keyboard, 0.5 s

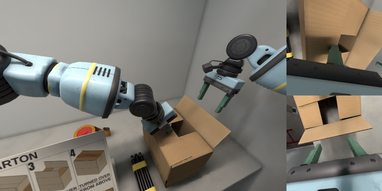R 264 275 351, -20 98 -7, -36 0 93, 77. L 103 359 287, 52 83 19, 78 -55 29, 0. Base. Head 0 34. Camera 1362, 0 56 83, 100 0 0

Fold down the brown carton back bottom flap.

R> d4 f22 w2 k3 j7 L> f1
